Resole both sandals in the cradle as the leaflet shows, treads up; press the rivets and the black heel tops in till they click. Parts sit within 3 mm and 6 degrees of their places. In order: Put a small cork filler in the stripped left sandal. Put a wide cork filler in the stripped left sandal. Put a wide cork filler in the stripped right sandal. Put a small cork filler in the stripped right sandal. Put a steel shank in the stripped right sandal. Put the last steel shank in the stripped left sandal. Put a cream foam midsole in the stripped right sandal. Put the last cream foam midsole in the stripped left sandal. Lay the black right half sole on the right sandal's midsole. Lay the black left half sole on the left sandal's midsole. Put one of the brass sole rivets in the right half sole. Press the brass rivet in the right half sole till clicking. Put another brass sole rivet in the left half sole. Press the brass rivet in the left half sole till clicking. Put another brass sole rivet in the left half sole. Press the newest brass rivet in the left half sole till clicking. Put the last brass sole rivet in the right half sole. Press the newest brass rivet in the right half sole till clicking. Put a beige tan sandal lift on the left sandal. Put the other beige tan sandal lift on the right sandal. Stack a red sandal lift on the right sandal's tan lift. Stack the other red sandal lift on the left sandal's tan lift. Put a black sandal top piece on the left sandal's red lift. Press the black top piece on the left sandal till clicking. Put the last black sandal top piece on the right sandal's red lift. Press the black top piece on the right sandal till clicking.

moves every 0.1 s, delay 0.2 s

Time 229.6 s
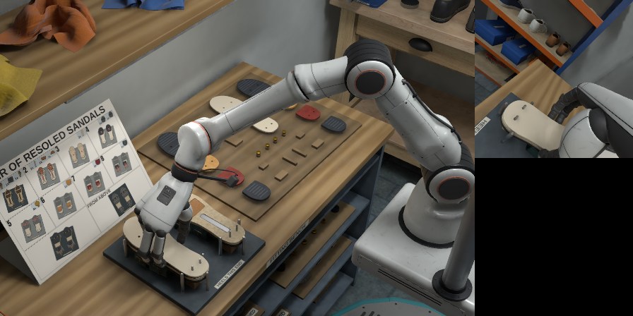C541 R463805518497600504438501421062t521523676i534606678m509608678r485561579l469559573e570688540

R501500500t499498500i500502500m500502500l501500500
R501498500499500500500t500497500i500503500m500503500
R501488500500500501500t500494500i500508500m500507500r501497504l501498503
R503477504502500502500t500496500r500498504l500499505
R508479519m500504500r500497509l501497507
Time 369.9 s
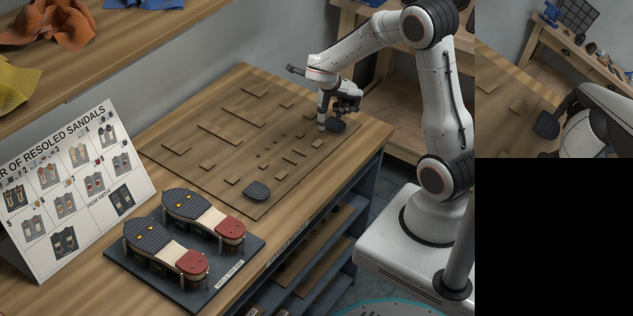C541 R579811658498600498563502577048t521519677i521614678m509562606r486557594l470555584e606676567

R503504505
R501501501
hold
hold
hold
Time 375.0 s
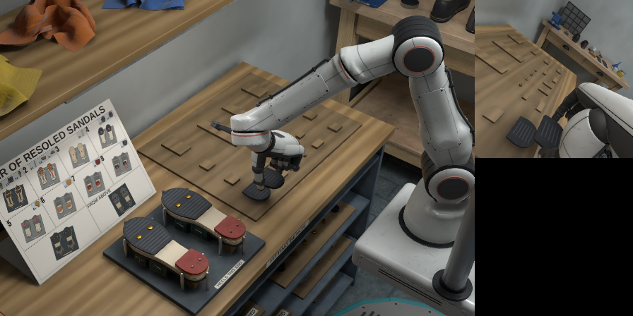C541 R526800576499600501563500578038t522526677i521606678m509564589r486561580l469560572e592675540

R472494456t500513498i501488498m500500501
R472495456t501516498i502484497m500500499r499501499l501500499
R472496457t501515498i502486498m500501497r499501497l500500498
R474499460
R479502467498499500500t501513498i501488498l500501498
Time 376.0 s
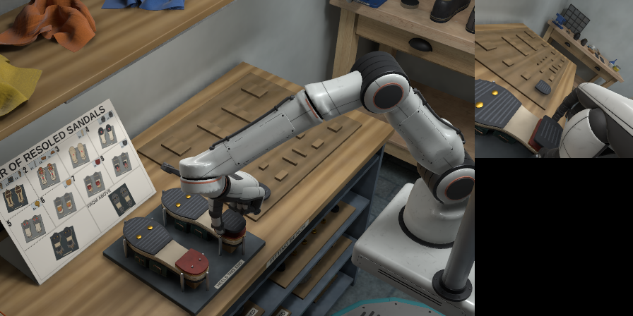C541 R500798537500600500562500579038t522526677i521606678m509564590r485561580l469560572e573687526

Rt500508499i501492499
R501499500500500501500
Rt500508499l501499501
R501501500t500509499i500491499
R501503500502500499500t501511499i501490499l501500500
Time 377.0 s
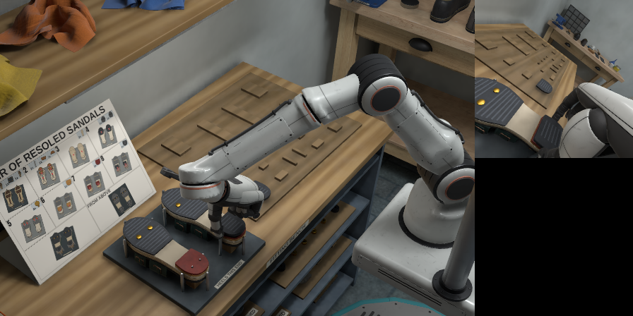C541 R500800536500600502562499579039t522525677i521607678m509564589r486561580l469559572e572688525

R501501500i500493499m500500501r500499501l501499501
Rt500506499m500499502r500499502l501499502
Ri501493499m500499503
Rt500508499i501492499
Rt501511499i502489499m500501500r500500499
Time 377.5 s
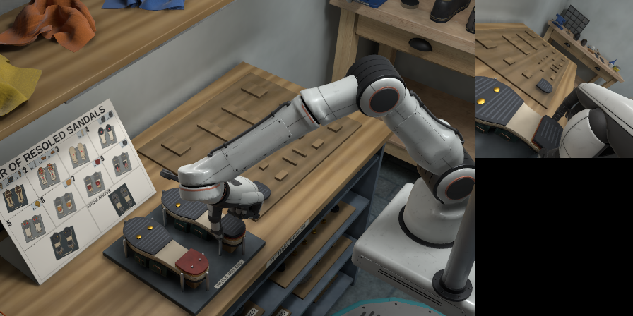C541 R500801536500600502562498579039t521525677i521608678m509564590r486560581l469559573e572688525

Rt501513498i502487498m500501498r500501498l500501499
hold
Ri501487498m500500498l500501499
R502499501
hold
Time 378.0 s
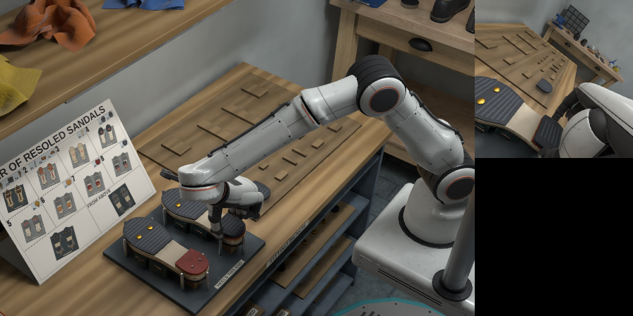C541 R500801536500600502562498579039t521525676i522607678m509564590r486561580l469559573e572688525

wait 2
Rt500506499i500494499
Rt499500500i500499500
Rt500499500i500501500
Rt500499500i500502500
Rt500498500i500502500
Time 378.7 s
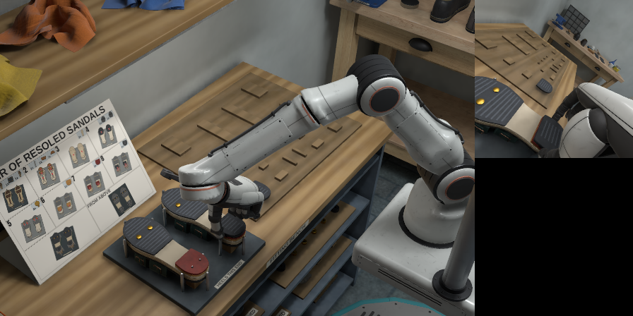C541 R500801537500600502562498579040t521524676i521607678m509564589r486561580l469560573e572688525

Rt500497500i500503500
Rt500497500i500503500
Rm500499506r500499502l501498503
Rm500498510r500495505l500498504
Rm500498511r500497509l501497508
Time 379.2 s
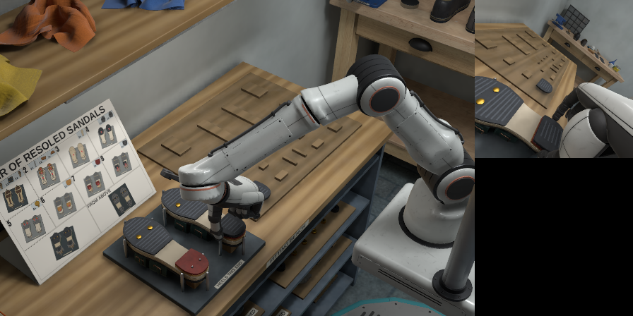C541 R500801537500600502562498579045t521521677i521611678m509564589r486561580l469560573e572688525

R502497499t500501500m500500508r500499505l501499504
R504492498499500501500m500500506r500500504
R506489497r500500503l500500502
R506488496499500501500r500499504
R505490497499500501500m500500501r500500503
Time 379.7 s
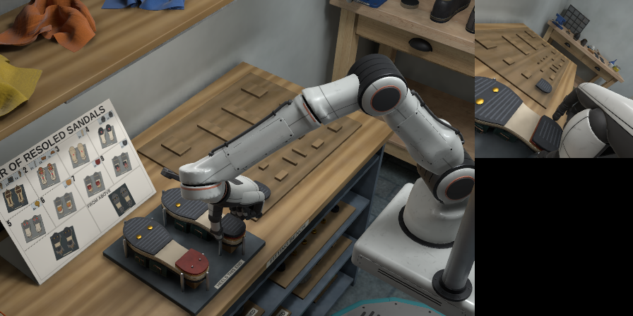C541 R501800536500600501562499579045t521521676i521612678m509562603r486558588l469557580e573687525

Rr500500503l501500502
Rl501500502
hold
Rl500499502
Rt500506500i500494500
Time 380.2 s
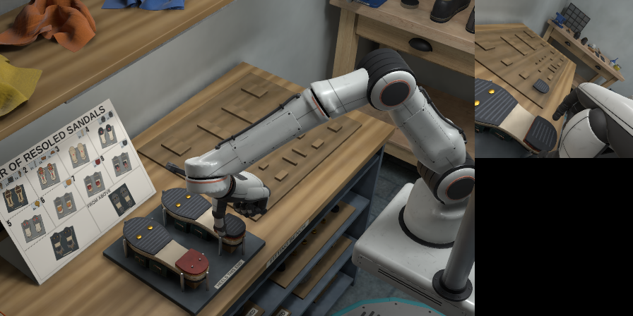C541 R502796535499600500562501579045t521521676i521612678m509562605r486557593l470556583e576685525

R501499500t500512500i500488500
Rt500512500i500487500l501500500
Rt500511500i500487500
Rt500510500i500494500
Rt500503500i500493500
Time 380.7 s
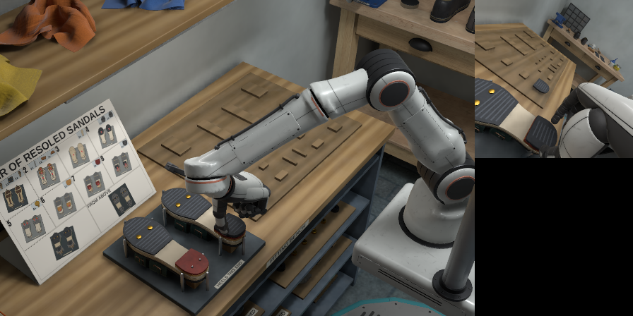C541 R502796535499600500562501579027t521532677i521600678m509561605r486557594l470555585e576685525

Rt500503500
Rt501502499i501495499
Rt501513497i502486496m500500497r500501497l500500497
Rt500499500i500499500m499500500r499500500l500500501
R501501501t500505499i500494499m500500499r500500499l500500499
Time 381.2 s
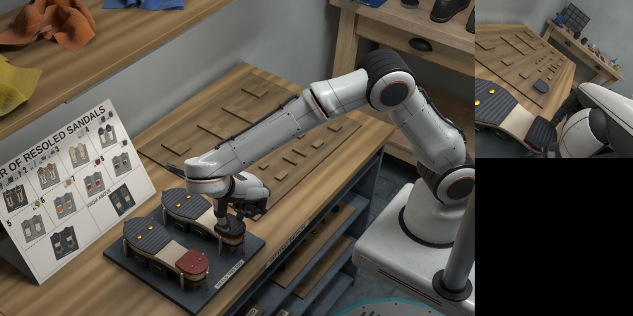C541 R502796535499600500562501579015t521540676i522591678m509561605r486557594l470555585e576685525

R501505501t499495502i498507502m500500502r500500502l500500502
R501511500t500498501i499505501
R501517500r500500501
R501521500t500496501i499507501
R501521500t500495501i499508502
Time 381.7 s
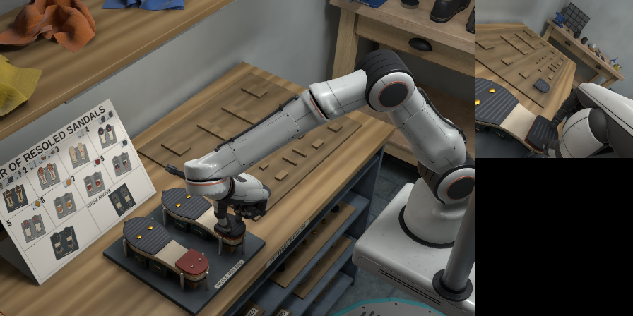C541 R502798535498600501562501579008t521544676i522587677m509561605r486557594l470555585e575685525

Ri499509502
Rt500493502i499509503
Ri499510503
R502514501t500484502i499519503
R502501501t500476502i499527503
R502492504t500466501i499537502
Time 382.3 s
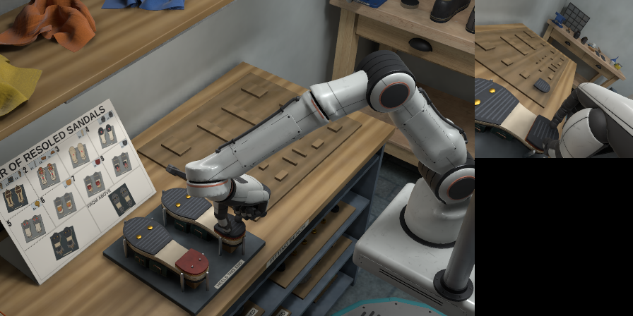C541 R502798535497600501562501579009t522545675i522587676m509562605r486557594l470555585e575686525

R504486510t500481499i499536498
R508486521t500495499i500507499
R513494536t500503500i500493500
R515502546500501500500t500504500i500487501
R516506550
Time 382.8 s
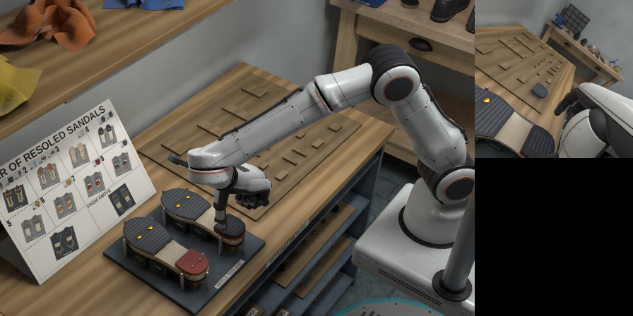C541 R504793541499600500562501579057t521515676i521625678m509562605r486557594l470555585e578683527

R517511549i500497500
R516516547501501500500t500501500
R515521545
R515525544501501500500
R514525540
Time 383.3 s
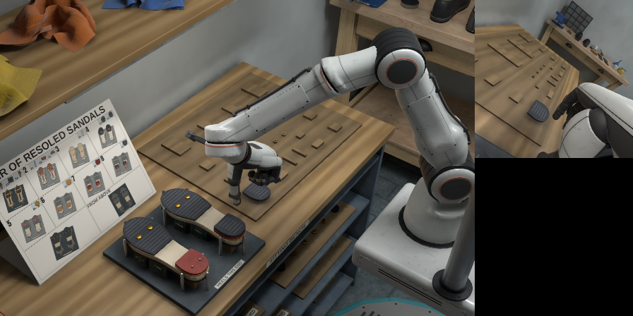C541 R513800567499600499563501578048t521519676i521614678m509562605r486557594l470555585e583679537

R512522533501501500500
R509518524
R505514514
R503509506
hold
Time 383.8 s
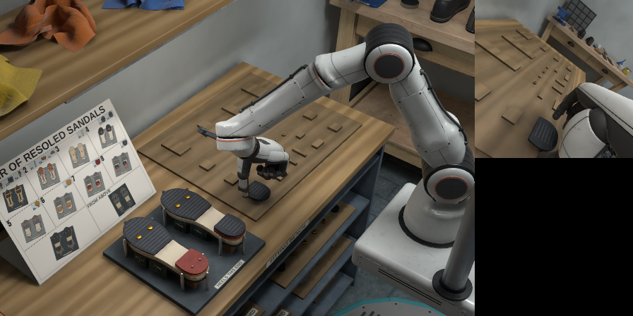C541 R519812585499600499564501577048t521519676i521614678m509562605r486557594l470556585e581681544

R501500500
hold
hold
R501506500
R501512501
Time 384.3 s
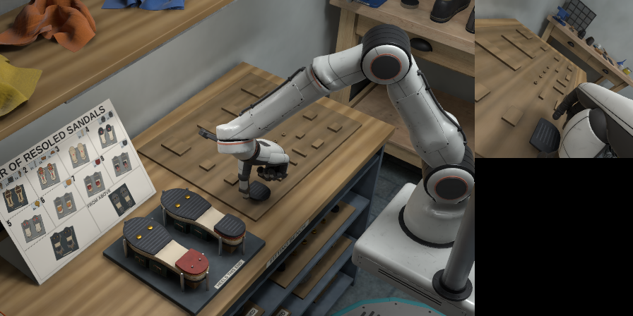C541 R519814586499600500564501577048t521519676i521614678m509562605r486557594l470556585e579682545

R501512501
R501508500
hold
hold
hold
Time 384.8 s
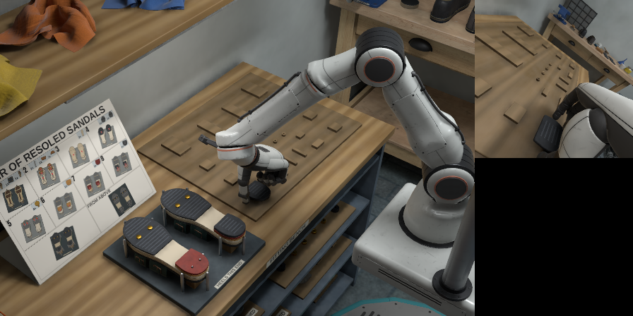C541 R519819586499600500564501577048t521519676i521614678m509562605r486557594l470556585e576684545

Rt500505500i500495500
hold
Ri500495500
Rt500504500i500495500
Rt500504500
Rt500499500i500499500
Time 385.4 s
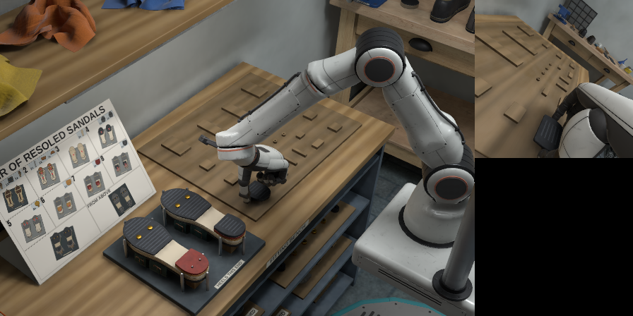C541 R519819586499600500564501577041t521523676i521609678m509562605r486557594l470556585e576684545

Rt501506499i501493499m500500498r500500498l501500498
Rt501514498i502486497m500499495r500500496l501500496
Rt501519497i502481496r500500496
Ri502483497m500500495r500500496l501501496
R501494500t501520497i501482497m500500495r500500496l501501496
R500484498r500500496
